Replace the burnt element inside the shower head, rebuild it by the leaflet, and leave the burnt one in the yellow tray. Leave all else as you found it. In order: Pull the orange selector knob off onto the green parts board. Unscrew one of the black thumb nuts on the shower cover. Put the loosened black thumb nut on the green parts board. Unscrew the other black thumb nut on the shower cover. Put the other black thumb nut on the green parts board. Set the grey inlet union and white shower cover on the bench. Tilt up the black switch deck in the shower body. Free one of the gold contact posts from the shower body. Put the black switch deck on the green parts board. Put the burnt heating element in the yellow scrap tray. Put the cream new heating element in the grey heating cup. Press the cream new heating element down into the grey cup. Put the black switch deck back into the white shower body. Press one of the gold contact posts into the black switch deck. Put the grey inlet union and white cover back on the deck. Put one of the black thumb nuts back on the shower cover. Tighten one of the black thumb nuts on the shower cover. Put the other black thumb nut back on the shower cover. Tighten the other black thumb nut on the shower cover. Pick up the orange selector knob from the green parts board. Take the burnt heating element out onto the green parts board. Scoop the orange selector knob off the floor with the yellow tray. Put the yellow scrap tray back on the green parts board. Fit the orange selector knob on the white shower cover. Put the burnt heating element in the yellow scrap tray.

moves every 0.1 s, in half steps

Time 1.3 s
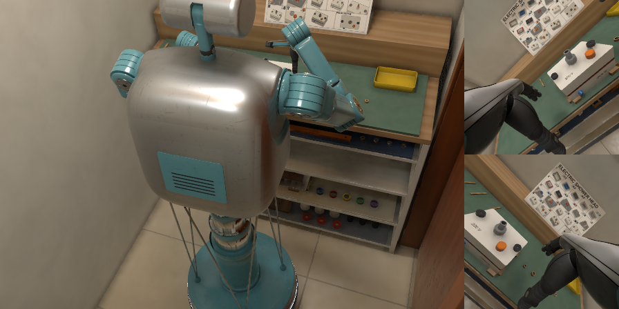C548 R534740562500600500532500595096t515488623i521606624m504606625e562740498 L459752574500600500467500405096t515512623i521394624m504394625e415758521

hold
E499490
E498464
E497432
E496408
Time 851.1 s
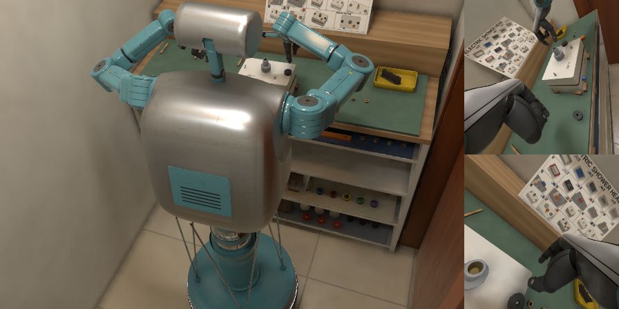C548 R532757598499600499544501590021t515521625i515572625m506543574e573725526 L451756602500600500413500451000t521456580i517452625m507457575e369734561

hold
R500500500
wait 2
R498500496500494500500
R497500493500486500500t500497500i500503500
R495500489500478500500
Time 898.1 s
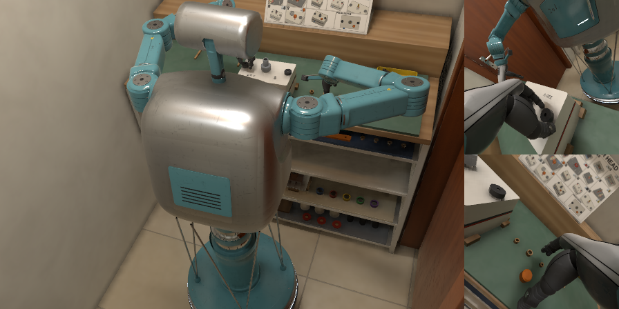C548 R562777563500600500532500595096t515488623i521602625m504606625e602716485 L487764600500600501429500571023t515480625i515427625m506456572e414712581

L497502504500406500500m500500502e412480493
L498500501499400498500
L501498497499406498500m500500501
L501500497499414498500e458444486
L500500500499422498500
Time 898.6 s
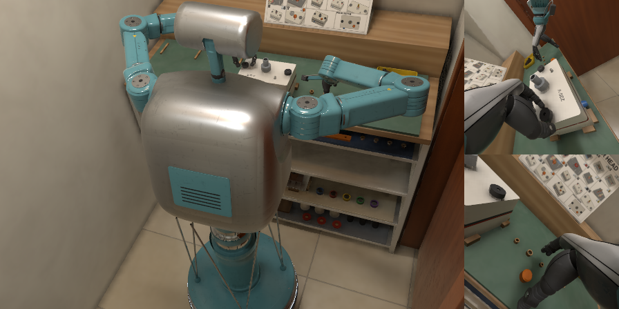C548 R562777563500600500532500595096t515488623i521602625m504606625e602716485 L487764600499600501400499497023t515480625i515427625m506457574e397704578

L499498498499426498500
L501500497499426498500e500472496
L501500497499424498500
L501500502500418500500
L501498502502410499500
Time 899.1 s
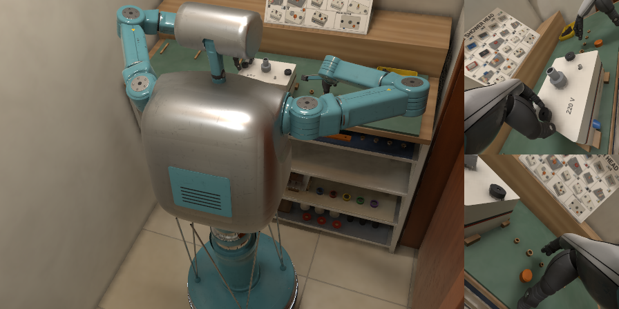C548 R562777563500600500532500595096t515488623i521602625m504606625e602717485 L487764600500600500424500435023t515480625i515427625m506457574e398696577

L503500501502404499500
L503500501500400500500e573496510
L501502502500398500500
L500500500500398500500e592500503
L500502500500398500500
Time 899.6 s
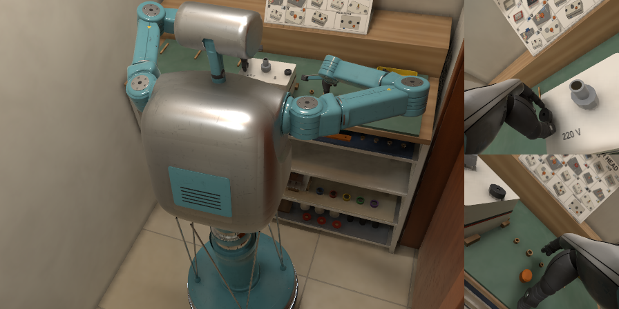C548 R562777563500600500532500595096t515488623i521602625m504606625e602717485 L487764601501600500501500400023t515480625i515427625m506457574e416696579

L500500500501406502500
L499500498499442503500
L498500496499478503500
hold
hold
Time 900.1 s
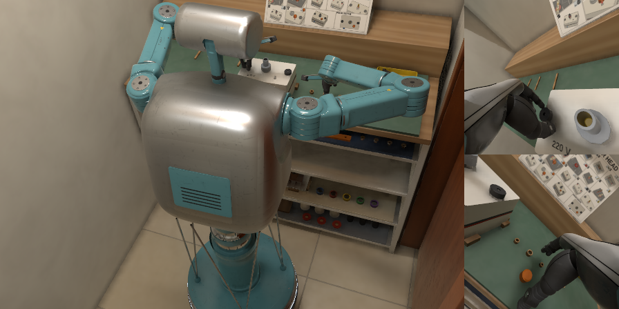C548 R562777563500600500532500595096t515488623i521602625m504606625e602717485 L487764601500600501544501410023t515480625i515427625m506457574e427698579

Lt500499500
Lt500494500i500505500
hold
Lt500494500i500505500
Lt500495500i500505500
Lt500495500i500505500
Lt500500499i500503500
Lt500496499i500504499m500500499
Lt501491497i501509497m500500497
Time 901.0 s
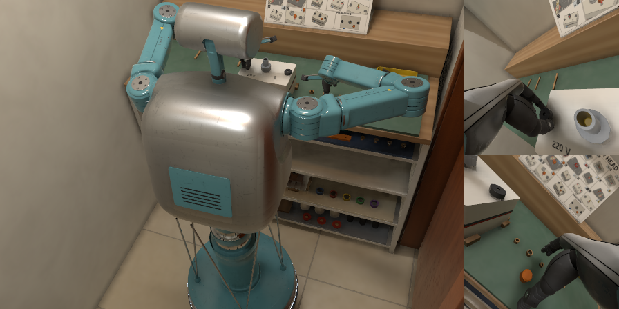C548 R562777563500600500532500595096t515488623i521602625m504606625e602717485 L487764601500600501544501410012t515472624i515434625m506457572e427698579

Lt501487497i502512497
Lm500500497
Lm500500497
Li501511497m500500497
Lm500500497
L500500500500508500500e493492499
L500500500500544500500m500500497
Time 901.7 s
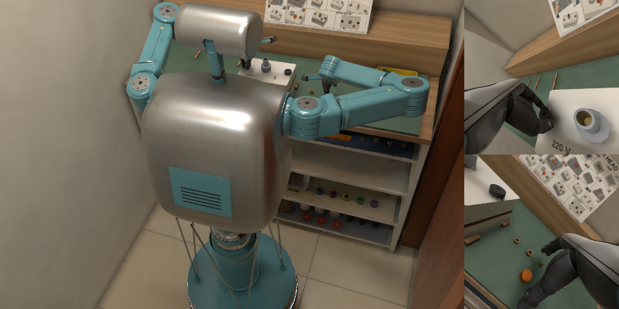C548 R562777563500600500532500595096t515488623i521602625m504606625e602717485 L487764601500600501542501409012t515472624i516434625m506457568e427698579

L500500500500580500500
L500500500499598498500e410490502
L500500500499600498500m500500497
L500500500500600500500
L500500500500600500500e421504491
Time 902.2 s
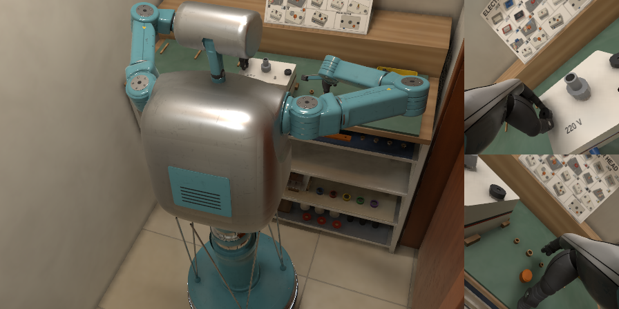C548 R562777563500600500532500595096t515488623i521602625m504606625e602716485 L487764600500600501464500407011t516472624i515434625m506457564e406696579

L500500500500600500500m500499499
L499500498500598500500e457492489
L500500500500588500500
L502500499499578498500
L503500501499574498500
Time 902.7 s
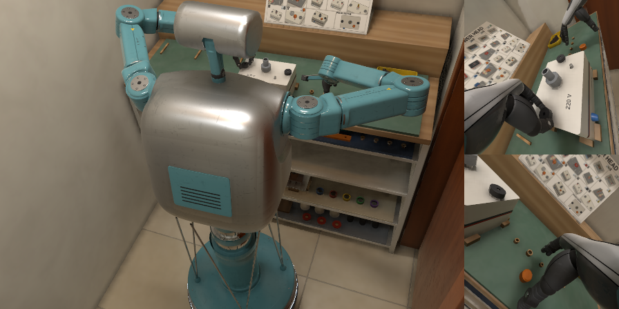C548 R562777563500600500532500595096t515488623i521602625m504606625e602716485 L487764600500600500407500462011t516471624i515434625m506456563e396696577

L503500501500576500500e498570510
L500500500500578500500e510588513
L498500501500586500500
L500500500501594502500
L499500498501600502500
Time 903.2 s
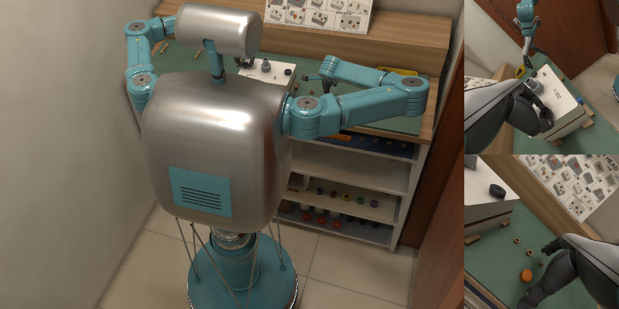C548 R562777563500600500532500595096t515488623i521602625m504606625e602717485 L487764600500600501406500534011t517471624i515434625m506456563e402712580

L499502498500600500500
L499502498500574500500
L501500497500536500500
hold
Lt499489497m500499500
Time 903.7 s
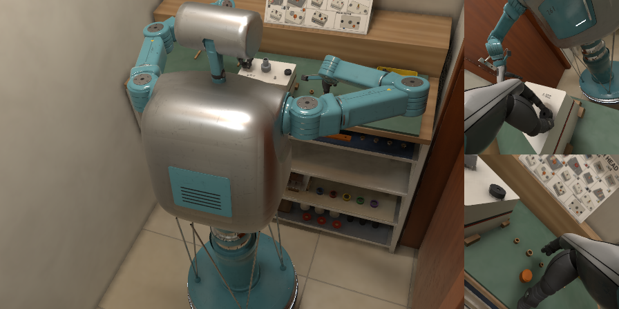C548 R562777563500600500532500595096t515488623i521602625m504606625e602717485 L487764600501600500435501576011t516471624i515434625m506456563e416716581

hold
L500500500t499493498i501507498
Lt500498500i500502500m500501500
Lt500501500i500499500m500501500
Lt500501500i500498500
Lt500502500i500498500
Lt500502500i500497500
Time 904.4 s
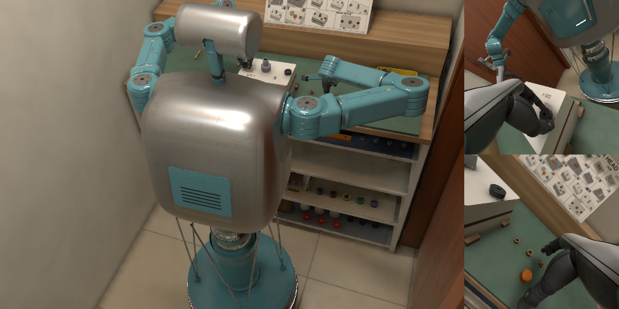C548 R562777563500600500532500595096t515488623i521602625m504606625e602717485 L487764600501600500434500576015t516474625i515432625m506456563e416715581

Lt500506500i500495500m500501503
Lt500505500m500501506
Lm500502507
Lt499501500m500500506
L500500500500488500500m500499506e487492500
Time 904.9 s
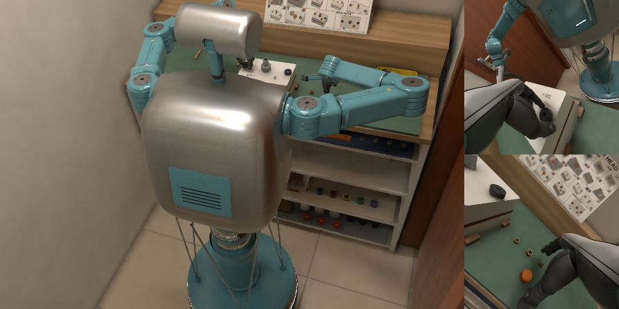C548 R562777563500600500532500595096t515488623i521602625m504606625e602717485 L487764600501600500434500575022t515479625i515427625m506457570e416715581

L500500500501452502500m500499504
L501500502501418502500
L500500500499402498500m500500501e412482491
L500498500501402497500
L501498497501408497500
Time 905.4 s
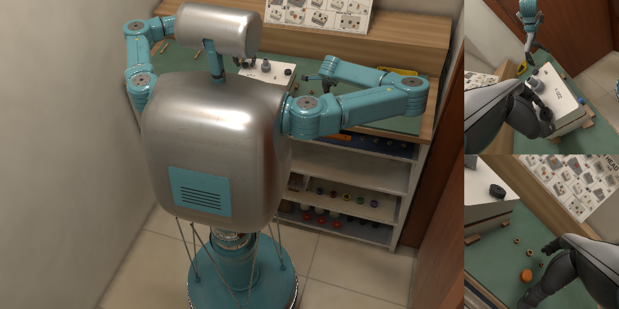C548 R562777563500600500532500595096t515488623i521602625m504606625e602717485 L487764601499600501401499511022t515479625i515427625m506457574e399711579

L501498497499416498500
L502500499498420496500
L502500499499420498500
L501498497499420498500
L500498500499414498500
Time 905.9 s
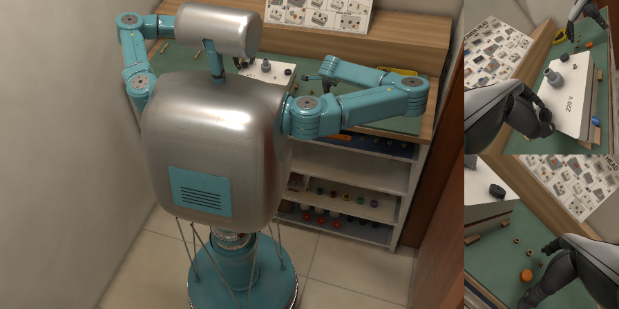C548 R562777563500600500532500595096t515488623i521602625m504606625e602717485 L487764600500600500418500443022t515479625i515427625m506457574e395703578

L501498502500408500500
L502498504502402499500
L503500501502398499500
L500500500500398500500e586496508
L500500500500398500500
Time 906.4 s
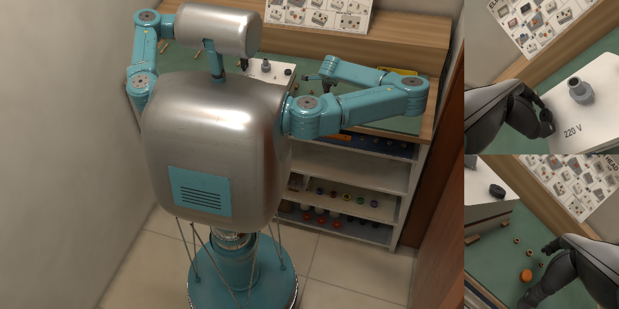C548 R562777563500600500532500595096t515488623i521602625m504606625e602716485 L487764601501600500491500400022t515479625i515427625m506457574e410703580

L500500500500398500500
L500502500498404501500e587510497
L500500500499438503500
hold
L499500498
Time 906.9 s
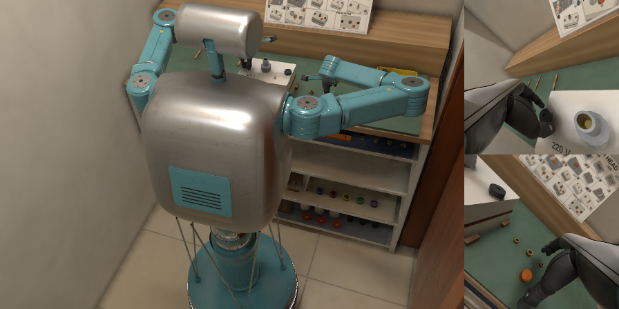C548 R562777563500600500532500595096t515488623i521602625m504606625e602716485 L487764601500600501544501410022t515479625i515427625m506457574e426704580

L499502498500500500500
hold
hold
Lt500494500i500505500
hold
Li500505500
